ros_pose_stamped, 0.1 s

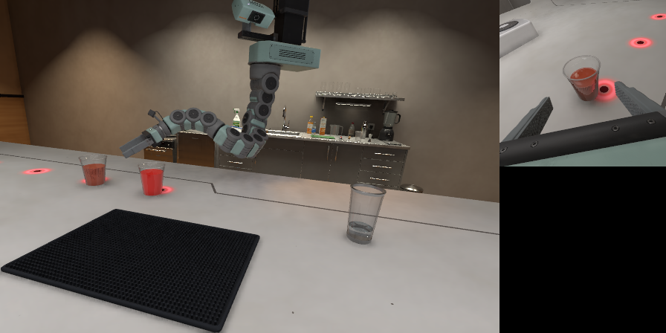R 752 115 1045, 85 15 -50, 18 -98 0, 110. Base. Camera 654 1205 1262, -37 -90 -25, -93 36 6
pose: {position: {x: 0.7519, y: 0.1150, z: 1.0454}, orientation: {x: -0.862, y: -0.077, z: -0.499, w: 0.044}}
gripper: {position: 0.1100}
base: {forward: 0.0000, left: 0.0000, turn_left: 0.000}

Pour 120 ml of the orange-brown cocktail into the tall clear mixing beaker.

pose: {position: {x: 0.7611, y: 0.1160, z: 1.0374}, orientation: {x: -0.862, y: -0.077, z: -0.499, w: 0.044}}
base: {forward: -0.0003, left: 0.0000, turn_left: 0.000}
